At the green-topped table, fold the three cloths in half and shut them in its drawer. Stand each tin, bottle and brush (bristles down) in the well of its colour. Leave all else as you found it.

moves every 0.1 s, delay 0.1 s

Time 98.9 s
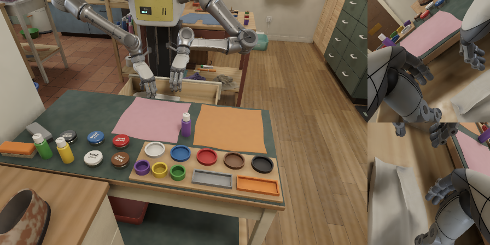C539 R456652503487599504559511420066t512511634i525593636m507593635r489593632e375551532 L492641498496599485521516597054t513484634i525414635m507414635r489413631e582610558

R497476507498516498500t500498500m500499500 L503494498
R497478508498515499500
R498486506499509499500
hold
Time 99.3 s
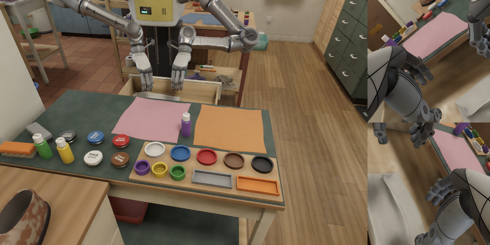C539 R455642506491600503540507409066t512510634i525592636m507592635r489593632e373547533 L493639496496599485521516597054t513484634i525414635m507414635r489413631e583608558

hold
R499500501
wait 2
R499495499499502500500 L499496499500500499500t500501500m500499500
R499491497499504500500t500504500i500498500m500498500r500499500 L500491497t500502500i500498500m500498500r500498500
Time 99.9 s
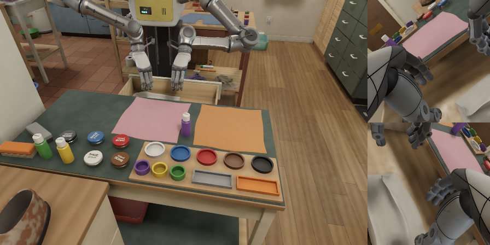C539 R455642506491600504540507408067t512510634i525592636m507592635r489593632e373547533 L493639496496599485521516597054t513484634i525414635m507414635r489413631e583608558

R498485494499506500500t500500499i500500499m500499500 L500486493501500499500
R498481492499507500500t500501500r500498500 L501482490502501498500
R498477490498509500500t500506500i500496500m500498500 L501478486502501498500t500502500i500498500m500498500r500498500
R498475487498511500500t500501500i500499501m499500500 L500477482502501498500i500499500r500499500
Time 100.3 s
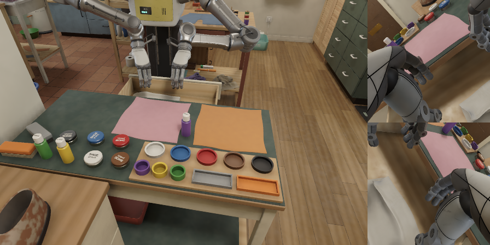C539 R454638504491600503533506406064t512511634i525591635m507591635r489592632e373544533 L493635494498599486521514597057t513485634i525413635m507413635r489412631e583604554

R497477481498511500500 L500482476502501498500t500502500i500498500m500498500r500498500
R495483475498510500500i500501500 L499487469501501498500e492484481
R494490467498509500500 L498493464501501498500t500501500
R493496462498509500500m501500500 L497497462501500499500
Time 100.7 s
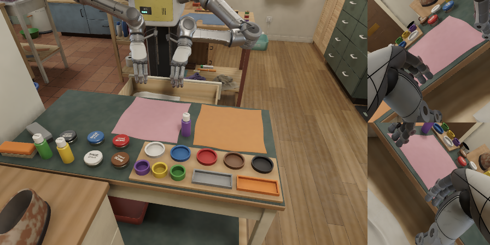C539 R453628495492600501517503402062t512512634i525590636m506591635r489591632e374539533 L494627483501599489523510597061t512487634i525411635m507411635r488410631e581597546

R493499460498508500500 L497499460501500499500
R493500460498508500500 L497499460
R493500460497508500500 L497499460500501499500
R493500459497508499500 L497500460500501499500
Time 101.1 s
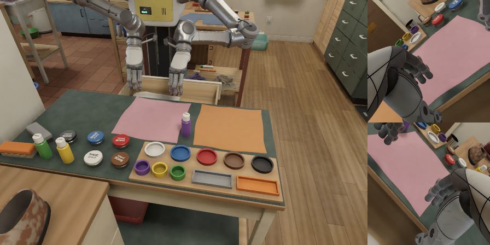C539 R451627478492600501505501400063t512512634i525590635m507591635r489591632e378541532 L493627466503600492524507597061t512488634i525410635m507410635r488410631e574594539

R493500459497507499500 L497500460500500499500e480492482
R492501459497507500500 L497500460500500499500
R493501460497508500500 L497500461501501498500
R493502462497509500500 L497502463
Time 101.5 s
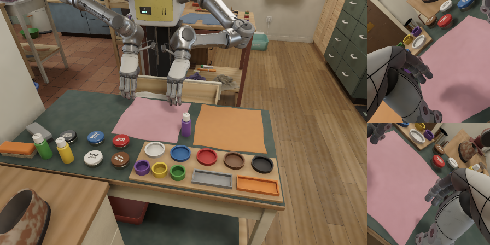C539 R448627460492600499493499400063t512512634i525590635m507591635r489591632e384545530 L492627449504600494525505597061t512488634i525410635m507410635r488410631e566590531

R495504470498506500500 L497504471
R496507479498503500500 L499508481
R497511487 L499512489
R498515492 L498515493
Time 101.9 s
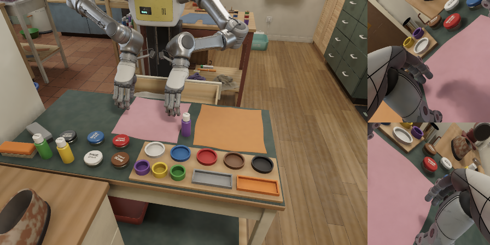C539 R446629446492600499484498401063t512512634i525590635m507591635r489591632e392551528 L492630436506600495526503597061t512488634i525410635m507410635r488410631e558589526

R498514495 L498514496
R499511498 L499510499
R500508501 L500507501
R499506502 L499506501
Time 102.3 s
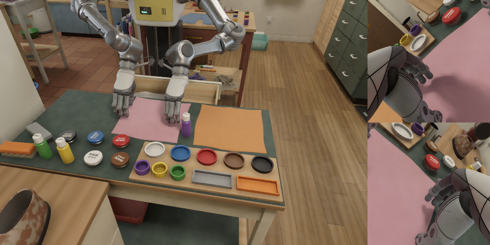C539 R446636443492600498484497401063t512512634i525590635m507591635r489591632e395555528 L491636433506600495526504597061t512488634i525410635m507410635r488410631e556592526

R499506502 L499506501
R499505501 L499505501
R499504501 L500503501
L500502502
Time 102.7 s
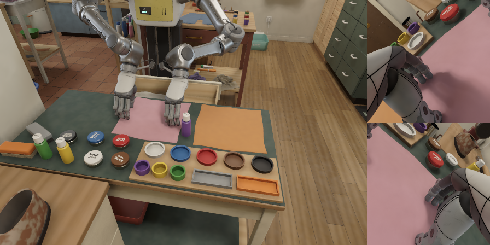C539 R446638443492600498484496401063t512511634i525590635m507591635r489591632e395557528 L491638433506600494526504596062t512488634i525410635m507410635r488410631e555593526

R499503502
R499503501
hold
Lt500502501
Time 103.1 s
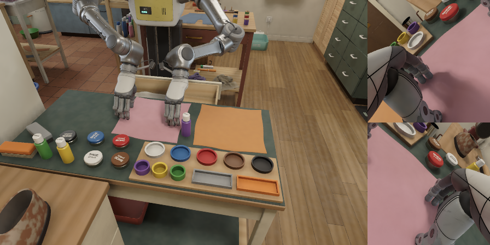C539 R446638443492600498484497401063t512512634i525590635m507591635r489591632e396558528 L491638433506600494526504597061t512487634i525410635m507410635r488410631e555593526

Rt500502500i500498500m500498500r500498500 Lt500499501i500502500m500502500r500502500
R499503500t500503500i500499500m500499500r500495500 L499502500t500496500m500501500r500505500
R499503499t500509500i500495500m500497500r500494500 L499503499t501491499i500505500m500502500r500506500
R499503498t501504500i500498500m500497500r500498500 L499503498t501482497i499508499m500504499
R498503498t500501500i500495500m500495500r500497500 L499502497t501480497i499509499m500505499r500503500
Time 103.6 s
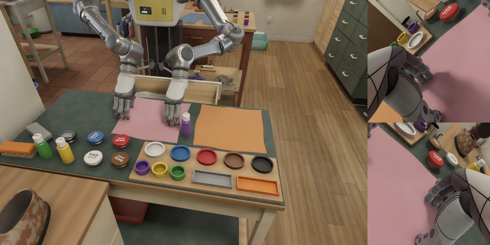C539 R446638443492600498484497401062t512511634i525588636m507589635r489587632e396558528 L491638433506600495526503597058t513486634i525413635m507412635r489414631e555593526

R498503497t500504500i500499500m500499500r500497500 L499502497t502472495i499513498m500508499r500503500
R498503497t501513499i500495499m500498499r500496500 L498501497t501481497m500508500r500506500
R498502498t500502500i500499500m500498500r500499500 L498501498t500490498r500507500
R498502498i500496500m500495500r500496500 L499500498t498500501i500505500m500505500r500508500
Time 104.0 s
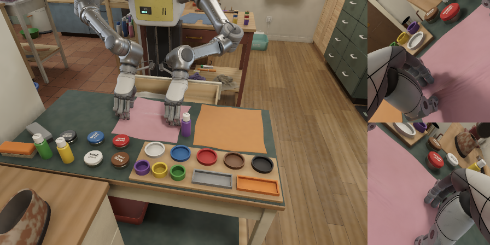C539 R446639442492600499484498401062t512507634i525584635m507586635r489583632e397559528 L491639431506600495526504597023t517462630i524425634m507420634r489418631e554593526

R498502497i500496500 L499500498t498504502i500502501m500504500r500507500
R498502498i500495500m500495500r500495500 L498500498t498505502
R498502498i500495500m500495500r500496500 L499500498t498504502r500504500
R497502497i500496500m500495500r500496500 L499501498t499502501i501500500m500502500r500503500
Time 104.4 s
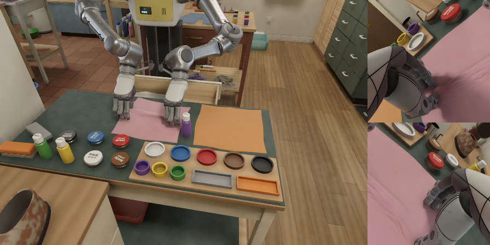C539 R445639441492600499484497401059t511505633i525580635m507581635r489579632e398559528 L491639430505600494526504597018t517462631i524429634m507425634r489427631e553593525

R497502497t501504500i500495500m500495500r500496500 L499501498t499501501
R498502498t501514500i500496499m500498499r500496500 L499501498t499498500i500502500m500502500r500502500
R498502498t502527498i499490497m500496498r500496500 L499501498t500491498i499505499m500503500
R498502497t503539494i499485495m499493497 L499501498t501485495i499508498m500505499
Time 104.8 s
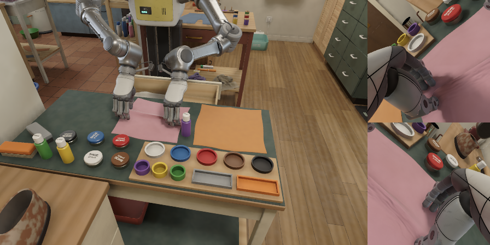C539 R445639440492600498484497401053t511505633i525574635m507574635r489574632e398560528 L490639429506600494526504597020t516465633i525430634m507428634r489431631e552593525

R498502497t503536494i499486496m499491498r500497500 L499501497t501481493i499511497m500507498r500502500
R499502498t501523495i499490498m500491499r500494500 L499500498t501484494i499510497m500507498r500502500
R499500499t498487504i501511505m501504503r500496500 L499499499t500488495i499509497r500503500
R499498499t497486505i501509505m501503503r500496500 L499499499t499492497i499508497m500504499r500503500
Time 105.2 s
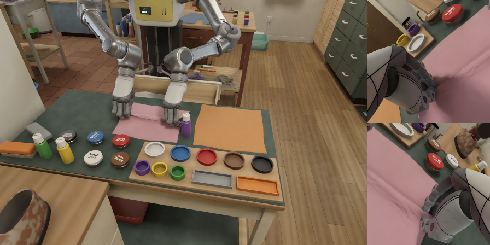C539 R445640438492600498484497401005t517541629i523558631m506565632r489569632e399560528 L490639428505600494526504597000t520447627i524439632m507435633r489433631e551593524

R499499499i501504503m500499502r500497500 L499499498t499492497i499509498m500504500r500503500
R499501499r500496500 Lt499491496i499510497r500503500
R498502499i501497500m500495500 L498500498t500489495i499512496m500503499r500503500
Rt500501501i501500500m500499500r500497500 Lt500488495i499512496m500503499r500503500
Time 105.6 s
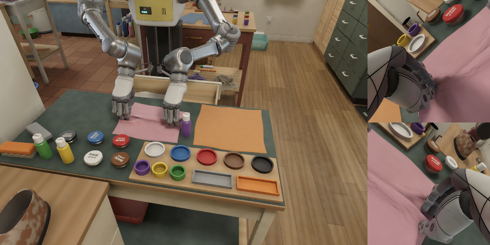C539 R445639437492600497484496401017t516532633i524564635m507565635r489564632e400561528 L490639427506600494526504597000t520447628i524438633m507439632r489436631e550592524

Rt501513497i499494498m500497498r500497500 Lt500489496
Rt502525492i498488495m499494497 L499500500t500490496r500502500
R498503500t503530489i498485494m499492497 Lt500487494i498513495m499503500r500502500
Rt501520492r500498500 Lt500486494i498514495
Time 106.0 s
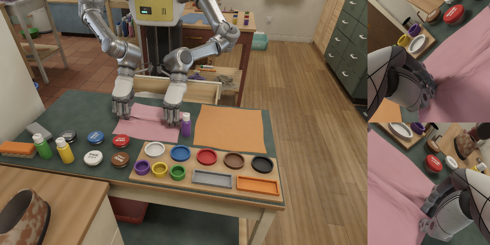C539 R445639437492600498484496401002t517542631i524557633m506561633r489560632e400561528 L490639426506600494526504597000t519447629i524439634m507441632r489439631e549592523

Rt501519492m500496499 Lt500486493m500503499
Rt501520492i498489496m500495499r500497500 Lt501485493m500503499r500501500
Rt502520491i497488495m500495498 Lt501485493i498515494m500503499r500502500
Rt502521491i497487495m500494498r500497499 Lt501485493m500503499
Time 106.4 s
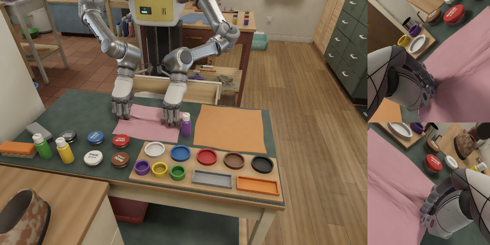C539 R444639436492600497484496401000t518544631i525557633m506558633r489558632e401561528 L490639426506600494526504597000t520446629i525439635m506443632r489441631e549592523

Rt502522491i497486495 Lt501485493i497516494m500503499
Rt502522491r500498500 Lt501485492m500503499r500501500
R499501501t502523490i498485494m500494497r500498500 Lt501484492
Rt502524489m500493497r500498500 Lt501484492i497516493m500504499r500501500
Rt502522490m500494497 Lt501485493m500503499
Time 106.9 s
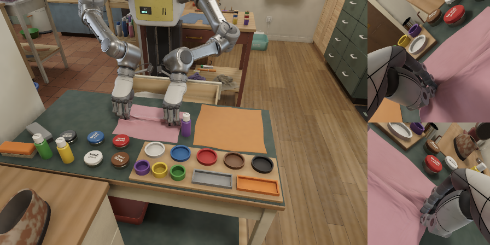C539 R444639436492600497484496401000t518544632i525557634m506556634r489554631e401561528 L490638426506600494526504597000t519446630i525439635m506444633r489443631e549592523

Rt501514495i498492497m500498499r500503500 Lt499494498i498510496m500499500r500498500
R500502502t499500500i500502500m500504500r500508500 Lt498508503i499501499m500495502r500494500
R500502503t499493502i500508501m500508501 L499502503t497516504i500496500m500491502r500492500
R500502504499500500500t499493502r500507500 L499502504t497515504i500497501m500494502r500495500
R500501505t498489502i501511501m500508501r500508500 L500501505t497517503i500493501m500494501r500495500
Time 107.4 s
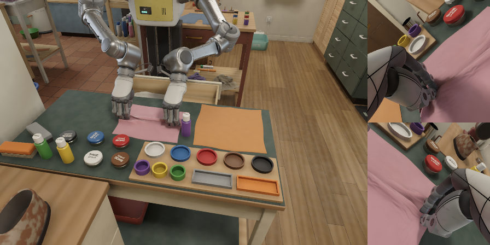C539 R444639436492600497484496401000t518543632i524558634m506558634r489559631e400561528 L490639426506600494526504597000t519450631i525440635m506442634r489440631e549592523

R500501506t498488503i501509502m500503501r500505500 L500501505i500495501m500498500r500498500
R500502506t497483503i501511501m500505500r500506500 L500502505t497517501i501491500m500495500r500495500
R500502506t497484503m500502500r500503500 L500502505t498514501i501496500m500498500r500498500
R500502506t496480502i500510500m500505500r500505500 L501502505t497516501i501493500m500496500r500496500
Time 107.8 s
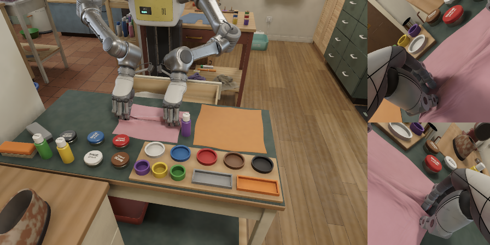C539 R445639437492600496484495401011t517540633i525568635m506567636r489567631e399560528 L490638427505600494526504597013t516463634i525433635m506434635r489434631e550592524

R501502506i500502500m500502500r500502500 L501502505t498514501m500497500r500497500
R501502506t496478502m500504500r500504500 L501502506t497516501i500492500m500494500r500494500
R501503507t497481501m500503500r500503500 L501502506i499497500
R500503507t496478501i500503500m500506500r500506500 L501502505t497516500i499497500m500493500r500493500e502500501
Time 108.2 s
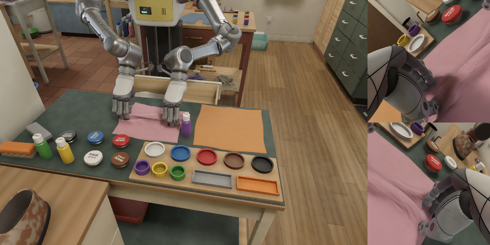C539 R445638439492600496484495401026t515531633i525575635m506571635r489572631e398559528 L490638429506600494526504596029t515473633i525426635m506429635r489429631e552593525

R500503506t497479500m500505500r500505500 Le501499500
Rt497480500 L500502503
Lt499508501
Rt498487501 L500502502499500500500t499500501i500501500m500501500r500502500
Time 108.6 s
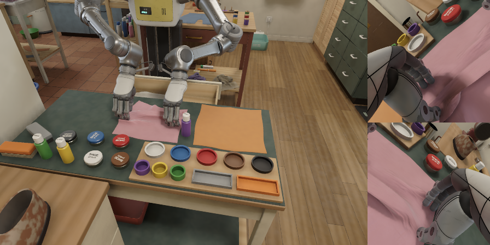C539 R445638440492600496484495401041t514520633i525577635m506577635r489578631e398559528 L490638430506600494526504597043t513482633i524423635m506423635r489422631e553592525

Rt500504501i499497500m500498500r500496500 Lt501490499i500505499m500503499r500506500
Rt501514499i499493499m500496499r500494500 Lt501482497i500508498m500504499
Rt502522496i499489497m500494498 Lt501481497i499508498m500504499
Rt501503500i500503500m500502500r500503500 Lt501487498m500503500r500502500
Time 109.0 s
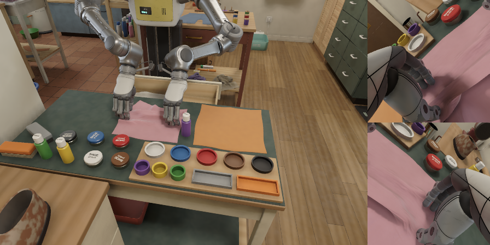C539 R445638440492600497484496401039t514521634i524574635m506576635r489575631e397559528 L490638430506600494526505596034t514476633i524428634m506425634r489427631e553592525

Rt500500501r500505500 Lt498509503i501492502m500496501r500494500
Rt499495502 Lt498513503i501491502r500494500
Rt499495502 Lt497515503
Rt499494501 Lt497514502
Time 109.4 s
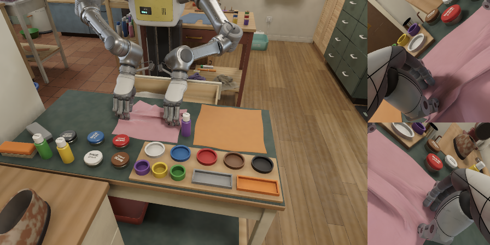C539 R445638440492600497484496401034t515527634i524577635m506577635r489578631e398559528 L490639430505600493526505596028t516468633i525425635m506424635r489423631e553593525

Rt499494501 Lt498514502
Rt499493501 Lt498514501
Rt499493501
Rt499492501 Lt498513501
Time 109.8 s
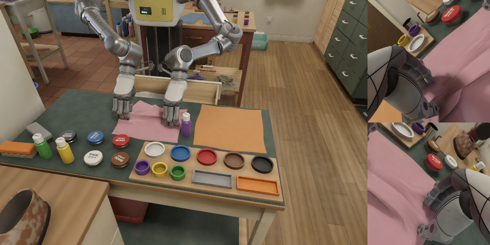C539 R445638440492600497484495401035t515527634i525577635m506578635r489578631e398559528 L490638430505600493526505596036t514475634i525423635m506422635r489422631e553592525

hold
R499503502501500500500t498491501 L501503502501500499500
R499503502502500499500 L500503502503500499500
R499503502504500499500t498490501 L500503502504500499500
R499503502504500499500 L500503502504500499500t498509501
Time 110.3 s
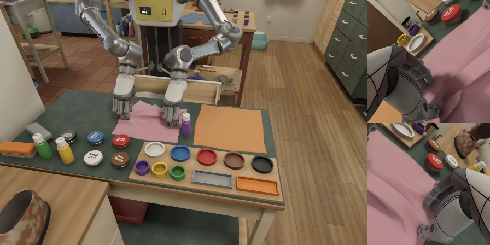C539 R445638440493600498484497401035t515526634i525577635m506578635r489578631e398559528 L490638430506600495526503597039t514478634i525423635m506422635r489422631e552592524

R499503503503500500500t499497500i500498500m500498500r500498500 L500502503503500499500t500500501i500502500m500502500r500502500
Rt501506499m500499500r500495500 L501503503t501489499m500501500r500504500
R500503504t502517497i500493499m500497499 L501503504t502478496i499509499m500504499r500505500
R500503505t502524494i499487497m500495498 Lt503470491i499517496m500508498r500505500
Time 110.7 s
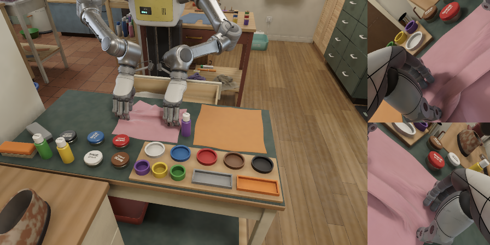C539 R445638440493600502484501401040t514521635i525578635m506577635r489577631e399560528 L490638430507600499526499597044t513482635i525421635m506423635r489423631e551591523

R500503506t503528491i499482496m500492498 L501503504t503472490i498521495m500509497r500504500
R501503506502500500500t501521492i498482495m500493498r500498500 L501503505t501481493i499518495m500508498r500504500
R501502506t500513495i499487497m500494499r500496500 L500501506501500499500t499491497i499511497m500506499r500504500
R500501506t499505499m500496500r500495500 L500500505t496521508i501491503m500495503r500501500
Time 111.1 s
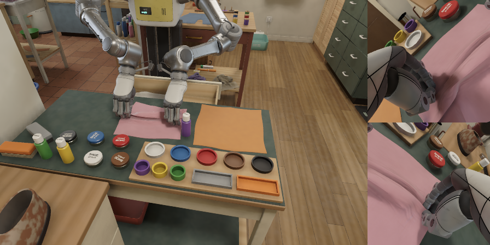C539 R445639441493600502484501401000t519551627i524566633m506569633r489573631e398560528 L491639431507600499526499597000t519448626i524437632m506433632r489430631e552591524

R500501506t499506498i499490498m500496500r500496500 L500500504t496518508m500497503r500501500
Rt499505499m500496500r500496500 L500500504501500500500t497512505i501494502m500497502r500503500
R500502504t499503500i499491498r500496500 L500501503t500496499i500499501m500502500
Rt498500501i500492499 Lt500491497i500504500m500504499r500503500
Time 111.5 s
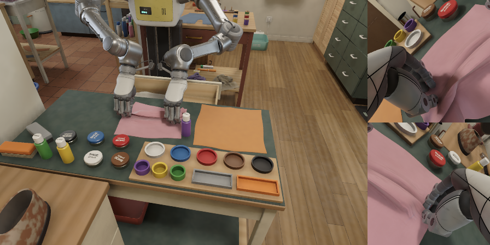C539 R446639442493600503484501401000t519551628i524566634m506566634r489567631e398559528 L491639432507600500526498597013t517461633i524433634m506431635r489432631e553591524

Rt498498502i500494499m500498500r500497500 Lt500492498i500503500m500503499
Rt498495502i500495499 Lt499496499
Rt498494503i500497500r500498500 Lt499501501r500501500
Rt498493503i500498500m500500501 Lt498503501i500501500
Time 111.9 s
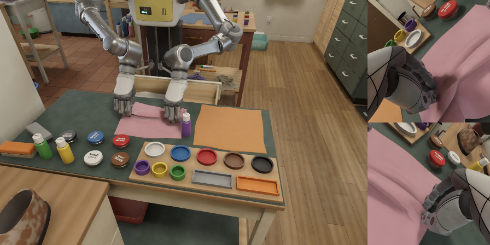C539 R446639442493600502484501401000t519549630i524566635m506565634r489563631e398559528 L491639432507600500526498597003t518453631i524434634m506434634r489435631e553591524

R500503504t498494502i500499500m500501501r500499500 Lt498504502m500499501r500501500
Rt498490502i501502500m500503501r500506500 Lt499505502i500500501r500501500
Rt499495501i501501500m500499500r500503500 Lt499505502i501499501
R500503503500499500500t500502500i500498500m500499500r500498500 L499499502r500501500
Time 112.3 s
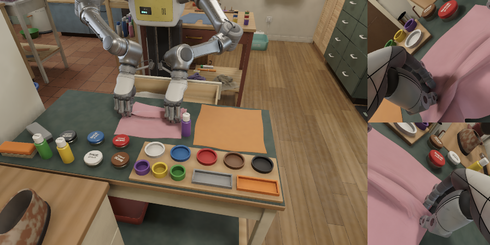C539 R446638442493600502484501401010t517540633i524567635m506566635r489563631e397559528 L491638432507600500526498597008t517458633i524434634m506434635r489436631e553591524

R500503503499499500500t501511497i500495499m500497499 L499497502r500501500
R500502503499500500500t502520493i499489497m500495498 L499494502t499504500i500498500m500499500r500498500
R500502504499500500500t503526488i498484494m500493497 L500492503t499505500i500499500r500496500
R501502504499500500500t502520490 L500492505t499509500i500496500m500495500r500491500
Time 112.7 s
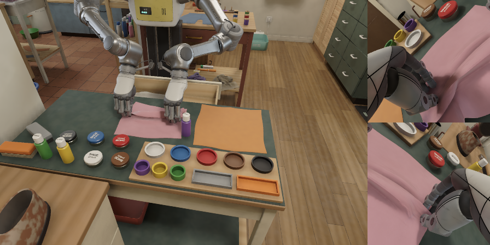C539 R446639442493600501484499401001t518547631i524565635m506563634r489561631e397559528 L491638433507600501526498597012t517461634i525433635m506433635r489437631e553591524

R500501504t501518491 L500495506t499505500i500499500m500498500r500495500
Rt501517491i499485494m499493497 L500497505t499506500i500496500m500495500r500494500
Rt501517491 L500499504t499507500i500494500m500494500r500493500
Rt501517491r500499500 L500499503t499508500i500492500m500492500r500492500
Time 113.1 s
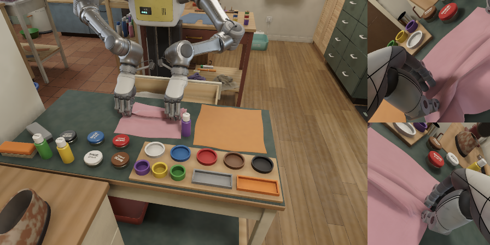C539 R446639442493600499484498401000t519551630i524565635m506563634r489561631e396558528 L491636434507600500526498597023t515469634i525430635m506430635r489429631e555590524

R500501502500499500500t501517492
Rt501517492
Rt501517492
Rt501517491i498484494
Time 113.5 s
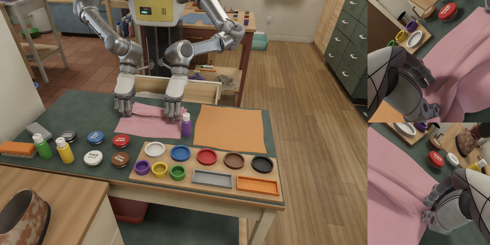C539 R446639442493600499484498401000t519551630i525564635m506562634r489560631e396558528 L491636435507600501526498597039t514477634i525422635m506422635r489421631e555590525

Rt501517491
Rt501517491 Lt500502500i500499500m500499500r500499500
Rt501517491 L500498503498500501500
Rt501517491 L501496505496499502500t500503500i500497500m500497500r500497500
Rt501517491 L502494506494499503500t499503500i500496500m500496500r500496500
Rt501517491 L503492507492498505500i500497500m500497500r500497500
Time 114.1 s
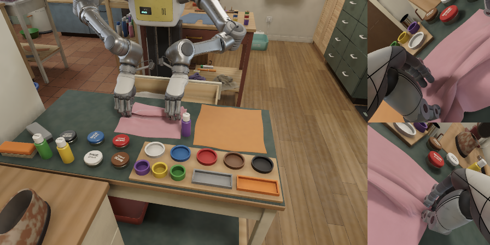C539 R446639442493600499484498401000t519551630i525564635m506562634r489560631e396558528 L492635436505600497525502597043t514479634i525420635m506420635r489419631e557591526

Rt501517491 L504491509490498506500t499505500i500495500m500495500r500495500
Rt501517491 L504492511490498506500t500502500i500498500m500498500r500498500
Rt501517491 L504496511492498505500t499505500i500496500m500496500r500495500
Rt501517491 L503500511494499503500i500496500m500497500
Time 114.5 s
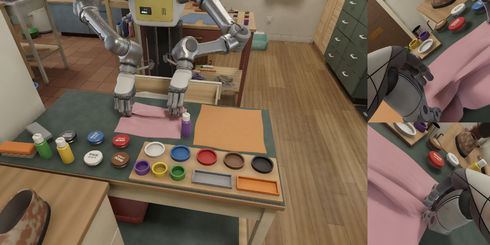C539 R446639442493600499484498401000t519551630i525564635m506562634r489560631e396558528 L493631439498599483521517596051t513483634i525415635m507415635r489415631e564596532

Rt501517491 L502505510i500497500m500497500
Rt501517491 L502507508
Rt501517491 L501508505
Rt501517491 L500508503e499502501
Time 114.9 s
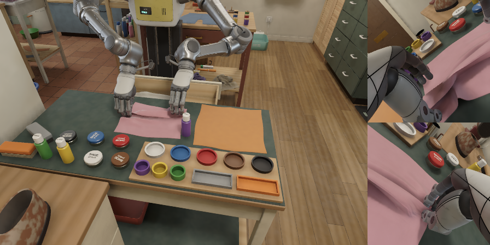C539 R446639442493600499484498401000t519551630i525564635m506562634r489560631e396558528 L494634442496598479521521595058t513486634i525412635m507412635r489411631e567600536

Rt501517491 L500507501e498501500
Rt501517491 L500505500e498502500
Rt501517491 L499504501e497503500
Rt501517491 L499503502e498502500
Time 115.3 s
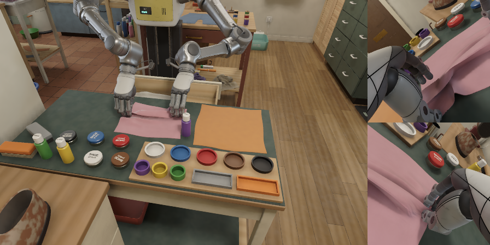C539 R446639442493600499484498401000t519551630i525564635m506562634r489560631e396558528 L495637442496598479521521596058t513486634i525412635m507412635r489411631e567600537

Rt501517491
Rt501517491 L500502504t500502500
Rt501517491 L500502506t500502501
Rt501517491 L501502508t499504501
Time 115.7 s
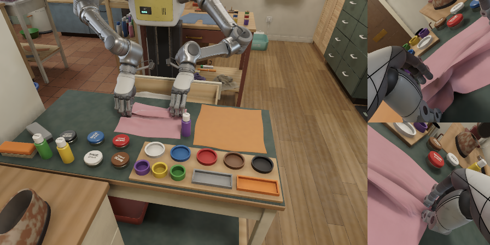C539 R446639442493600499484498401000t519551630i525564635m506562634r489560631e396558528 L495637443496598480521521596056t513484633i525412635m507412635r489411631e568600537

Rt501517491 L501502510
Rt501517491 L501502511t499508500
Rt501517491 L501502512
Rt501517491 L502502512t498510500
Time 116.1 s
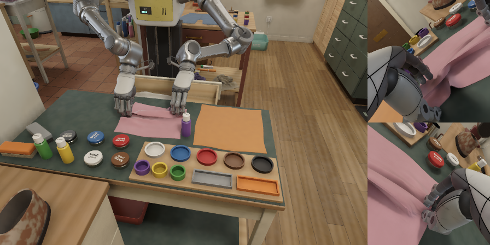C539 R446639442493600499484498401000t519551630i525564635m506562634r489560631e396558528 L495637446496598479521521596054t513482634i525412635m507412635r489411631e570601539

Rt501517491 L502502512t498510500
Rt501517491 L502502512t498511500
Rt501517491 L501502512
Rt501517491 L501502511t498511500
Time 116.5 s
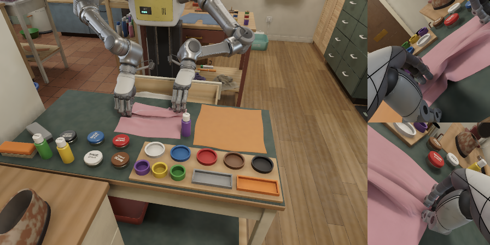C539 R446639442493600499484498401000t519551630i525564635m506562634r489560631e396558528 L496637451496598479521521596056t513484634i525412635m507412635r489411631e572602541

Rt501517491 L501502510
Rt501517491 L501502509t498510500
Rt501517491 L501503508
Rt501517491 L501501506
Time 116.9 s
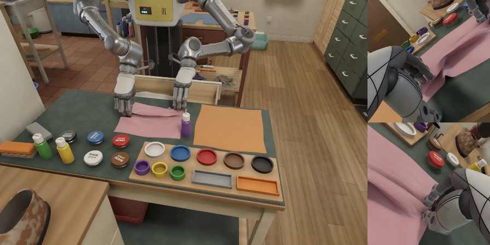C539 R446639442493600499484498401000t519551630i525564635m506562634r489560631e396558528 L497637454496598479521521596059t512487634i525412635m507412635r489411631e574602543

Rt501517491 L500497504t498509500
Rt501517491 L500491501
Rt501517491 L498487498t500502500
Rt501517491 L497486496t501494500
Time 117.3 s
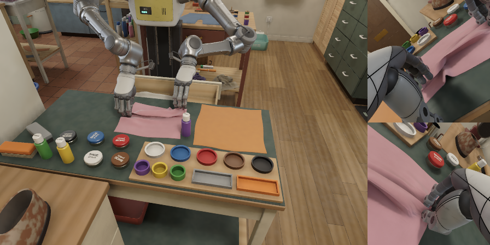C539 R446639442493600499484498401000t519551630i525564635m506562634r489560631e396558528 L497634455496598479521521596067t511495634i525412635m507412635r489411631e575602544

Rt501517491 L496489494t501492500
Rt501517491 L495490491
Rt501517491 L495492490e492493489
Rt501517491 L495493491
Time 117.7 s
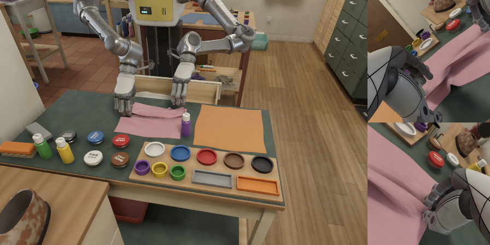C539 R446639442493600499484498401000t519551630i525564635m506562634r489560631e396558528 L496631452496598480521521596060t512488634i525412635m507412635r489411631e573599541

Rt501517491 L497495495
Rt501517491
Rt501517491 L499499500
Rt501517491
Rt501517491
